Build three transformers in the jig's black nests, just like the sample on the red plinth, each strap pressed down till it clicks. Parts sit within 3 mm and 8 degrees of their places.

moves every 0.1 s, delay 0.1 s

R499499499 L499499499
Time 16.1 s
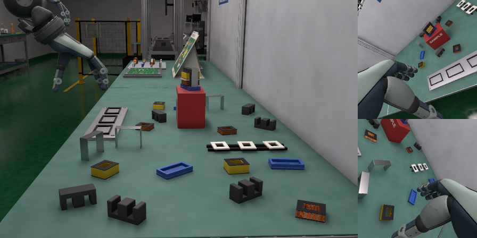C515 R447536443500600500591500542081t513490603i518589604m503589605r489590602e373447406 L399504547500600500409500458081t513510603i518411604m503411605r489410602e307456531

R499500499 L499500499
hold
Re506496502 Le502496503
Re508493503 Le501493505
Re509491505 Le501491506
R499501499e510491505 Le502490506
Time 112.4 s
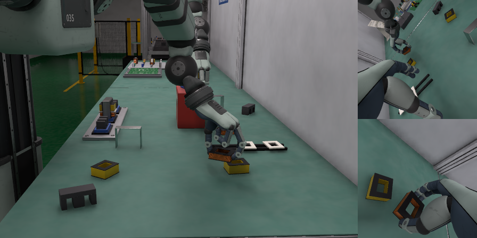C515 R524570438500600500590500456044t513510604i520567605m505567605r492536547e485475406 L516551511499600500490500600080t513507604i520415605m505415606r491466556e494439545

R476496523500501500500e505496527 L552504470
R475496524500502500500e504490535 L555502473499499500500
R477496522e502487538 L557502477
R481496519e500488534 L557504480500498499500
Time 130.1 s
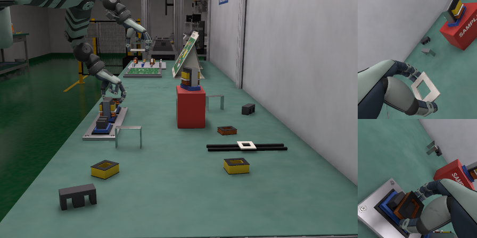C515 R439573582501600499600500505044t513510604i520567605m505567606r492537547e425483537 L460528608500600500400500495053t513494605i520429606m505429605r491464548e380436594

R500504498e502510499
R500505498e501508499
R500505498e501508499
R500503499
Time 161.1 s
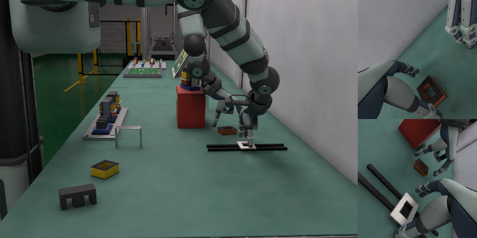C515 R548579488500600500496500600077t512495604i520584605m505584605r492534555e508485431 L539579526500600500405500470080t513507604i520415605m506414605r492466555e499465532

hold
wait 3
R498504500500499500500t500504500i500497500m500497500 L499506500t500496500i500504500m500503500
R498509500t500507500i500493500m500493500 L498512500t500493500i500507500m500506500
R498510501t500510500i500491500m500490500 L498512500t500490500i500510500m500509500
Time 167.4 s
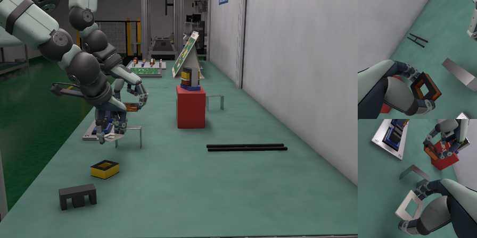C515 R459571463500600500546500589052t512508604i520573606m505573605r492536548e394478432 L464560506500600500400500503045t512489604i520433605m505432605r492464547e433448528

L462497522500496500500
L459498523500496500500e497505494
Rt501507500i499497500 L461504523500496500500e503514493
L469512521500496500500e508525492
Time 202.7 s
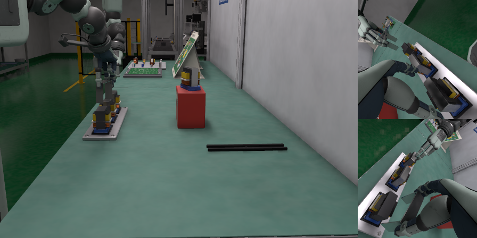C515 R445545515500600500513500599066t513499606i520578605m506578605r492536546e400457451 L439556582502600500496500600081t513510604i520412605m506411605r492466555e438443600

R492513506500487500500e507511511
R496514501
R498510499500498500500
R499505499
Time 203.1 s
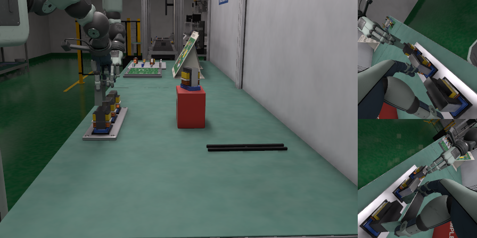C515 R441549519500600500493500600066t513499606i520578605m506578605r492536546e402460456 L439557582502600500496500600081t513510604i520412605m506411605r492466555e438443600

hold
hold
hold
R498499500500500499500
R498500500500500496500
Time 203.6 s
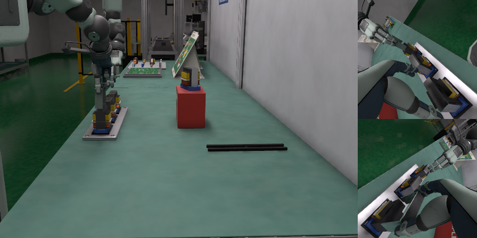C515 R441551519500600500493500600066t513499606i520578605m506578605r492536546e403461456 L439556582502600500496500600081t513510604i520412605m506411605r492466555e438443600

R498501500501501496500
R499504500
R499505500500500499500
R498505500
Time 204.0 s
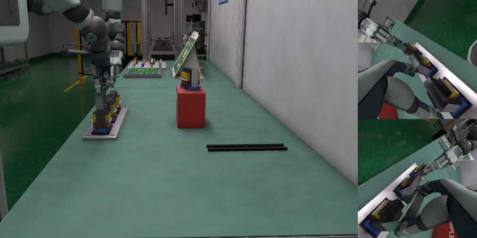C515 R442552519504600500494500600066t513499606i520578605m506578605r492536546e402461455 L439556582502600500496500600081t513510604i520412605m506411605r492466555e438443600

R498505500
R498505500
R498504499
R498504499
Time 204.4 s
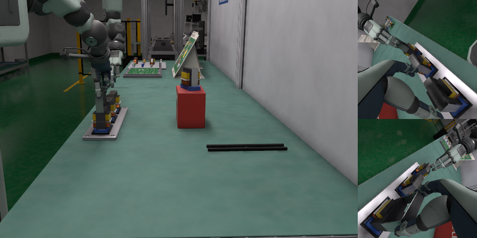C515 R441554519504600500493500600066t513499606i520577605m506578605r492536546e403462456 L439557582502600500496500600081t513510604i520412605m506411605r492466555e438443600

R499505499
R499505500t500518502m499488499
R498505500
R498506500
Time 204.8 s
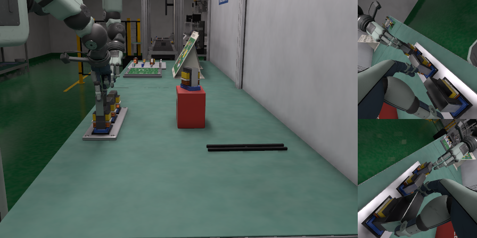C515 R442557519504600500493500600066t512499606i520577605m505577605r492536546e403464456 L439556582502600500496500600081t513510604i520412605m506411605r492466555e438443600

R499506499
R499505500
R499505500
R498505500
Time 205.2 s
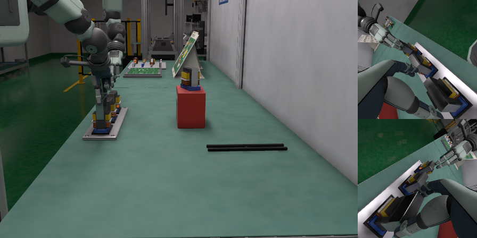C515 R441559519504600500493500600067t512497605i520577605m505577605r492536546e404466457 L439556582502600500496500600081t513510604i520412605m506411605r492466555e438443600

R498505500
R498505500
R499505499
R499505499
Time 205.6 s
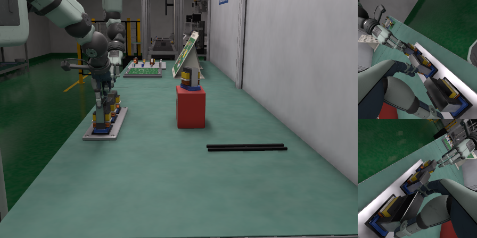C515 R441562519504600500493500600067t512497605i520577605m505577605r492536546e405468457 L439556582502600500496500600081t513510604i520412605m506411605r492466555e438443600

R499505500
R499505500
R499505500
R499505500
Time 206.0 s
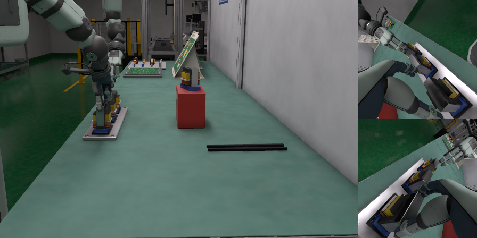C515 R442564519504600500493500600067t512497605i520577605m505577605r492536546e405469458 L439557582502600500496500600081t513510604i520412605m506411605r492466555e438443600

R498505499
R498505499
R498505499
R499505499
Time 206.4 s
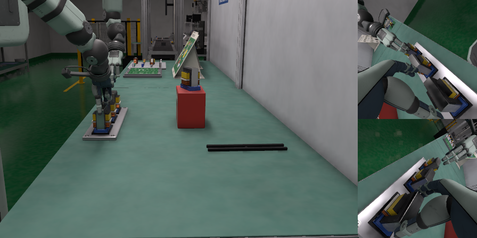C515 R442567519504600500493500600068t512497605i520577605m505577605r492536546e405471458 L439557582502600500496500600081t513510604i520412605m506411605r492466555e438443600

R499506499
hold
R499499499
hold
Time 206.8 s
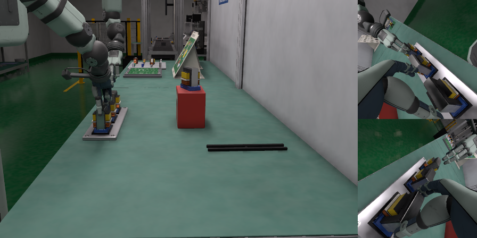C515 R442567520505600501493500600068t512496605i520577605m505577605r492536546e406472458 L438556582502600500496500600081t513510604i520412605m506411605r492466555e438443600

hold
hold
hold
hold
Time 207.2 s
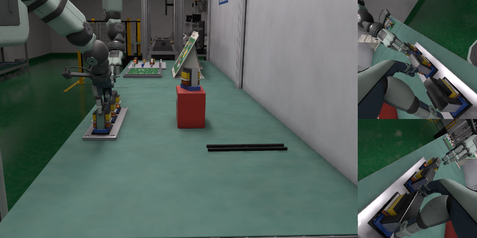C515 R442567520504600500493500600068t512497605i520577605m505577605r492536546e405471458 L439557582502600500496500600081t513510604i520412605m506411605r492466555e438443600

R498501499t500510502i500495501m500495500 L496493506
Rt501500500i500499500m500499500 L494487513
R498501498t500499500i500501500m500501500 L493484516
L493484516500500501500
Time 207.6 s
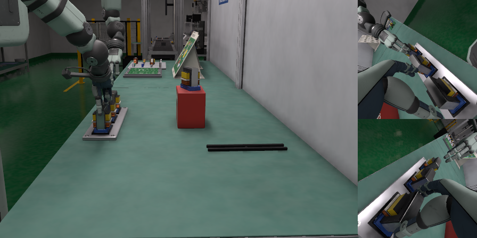C515 R442567520504600500493500600069t512496605i520578606m505578605r492536546e405471458 L438554585502600500496500600081t513510604i520412605m506411605r492466555e436441600

R499499498i500501500m500501500 L493483516
R499497499t500499500m500501500 L494482515
R499495499t500498499i500505500m500505500 L494483515
R498493500t500496499i500507500m500510500r500499504 L493483516500500501500
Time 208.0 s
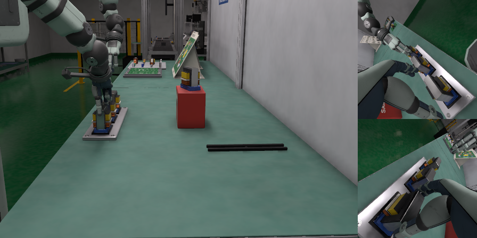C515 R442567519504600500493500600073t512495605i520580605m505580605r492536546e405471458 L435547591501600500496500600081t513510604i520412605m506411605r492466555e433436599

R498485501r500498506 L493483516
R498474501t501497499i500504499m500504500r500498507 L493483516
R499463500500500501500 L494483516
R499457499500500502500r500500503 L494485514
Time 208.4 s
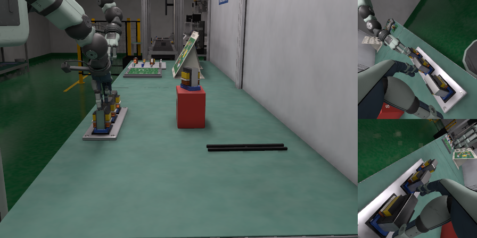C515 R442561519505600500493500600081t512491604i520587605m505589606r492534552e404467457 L433540598501600500496500600081t513510604i520412605m506411605r492466555e429432599

R499455499500500503500 L496491508
R499459499
R499467499500500502500r500500501 L499499500
R499475499
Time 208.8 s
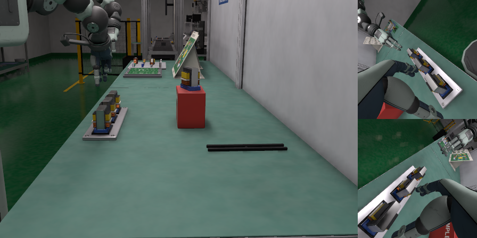C515 R441543519501600500493500600081t513490603i520586605m505588606r492534555e400455456 L432536602501600500496500600081t513510604i520412605m506411605r492466555e427430599

R499487499
hold
R499499500
hold
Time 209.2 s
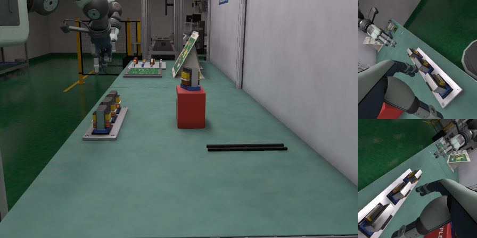C515 R442537519500600500493500600081t513490603i520586605m505588606r492534556e399451456 L432536602500600500496500600081t513510604i520412605m506411605r492466555e427430599

hold
hold
hold
hold
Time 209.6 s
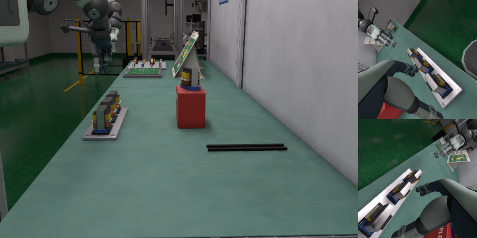C515 R442537519500600500493500600081t513490603i520586605m505588606r492534556e399451456 L432536602500600500496500600081t513510604i520412605m506411605r492466555e427430599

hold
hold
hold
hold
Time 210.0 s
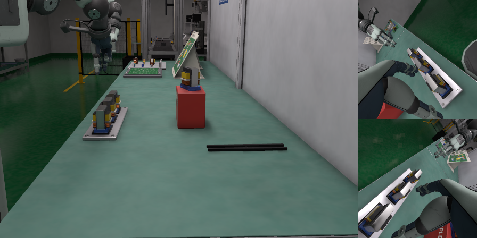C515 R442537519500600500493500600081t513490603i520586605m505588606r492534556e399451456 L432536602500600500496500600081t513510603i520412605m506411605r492466555e427430599

done
